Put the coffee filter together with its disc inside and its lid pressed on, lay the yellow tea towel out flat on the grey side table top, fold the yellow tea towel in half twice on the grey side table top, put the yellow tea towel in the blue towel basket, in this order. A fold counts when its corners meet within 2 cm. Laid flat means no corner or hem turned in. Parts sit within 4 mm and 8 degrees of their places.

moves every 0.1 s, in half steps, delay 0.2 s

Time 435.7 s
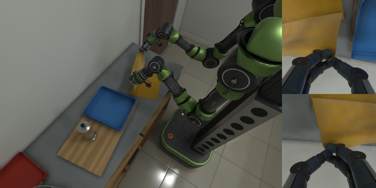C559 R508701463439578485500481402000t500499644i512503647m488499646e620687435 L494701398462581545441516421000t500502645i512497647m488501646e585691337

hold
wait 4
R504502500 L504502498
R507506501 L506506499
R512514503 L511516500
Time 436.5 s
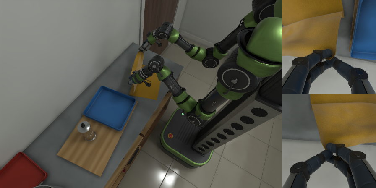C559 R508701464438577485500481402000t500499644i512503647m488499646e620687435 L494701398461581545441516421000t500502645i512497647m488501646e585691337

R521522502 L516524497
R528530498 L526532495
R533534496 L533534492
R536534493 L537536490
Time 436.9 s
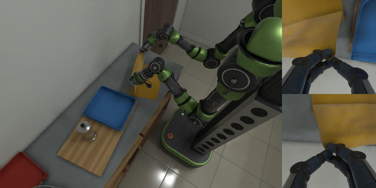C559 R510704464438577485501481402000t500499644i512503647m488499646e622688435 L495704398461581545441516421000t500502645i512497647m488501646e586691336

R538534492 L535536491
R540534491 L536534493
R540532491 L538534492
R540532491 L538536492
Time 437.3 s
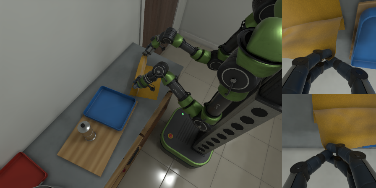C559 R516710463438577485500481402000t500499644i512503647m488499646e629690433 L501711397461581545441516421000t500502645i512497647m488501646e592691331

R540532491 L539538489
R539536489 L539536489
R537536490 L539534489
R537536490 L538534492
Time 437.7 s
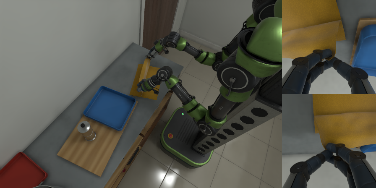C559 R522716461438577485500481402000t500499644i512503647m488499646e637691431 L508717395461581545441516421000t500502645i512497647m488501646e597690325

R538536492 L539536494
R538534492 L539534494
R538534492 L541534493
R536534493 L542534490
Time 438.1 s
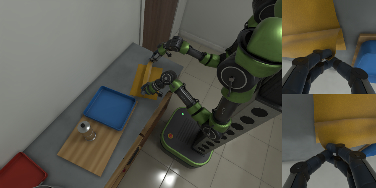C559 R528722460438577485500481402000t500499644i512503647m488499646e644691429 L514723394461581545441516421000t500502645i512497647m488501646e601689319

R536534493 L541534488
R539536494 L541534488
R540534495 L540534491
R539534494 L538532492
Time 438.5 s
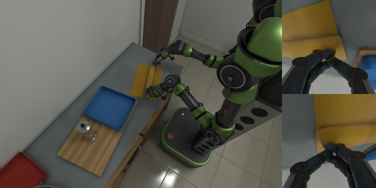C559 R534728458438577485501481402000t500499644i512503647m488499646e651691427 L521729392461581545441516421000t500502645i512497647m488501646e604687313

R533530492 L532528494
R524524494 L524520494
R515516495 L515512495
hold
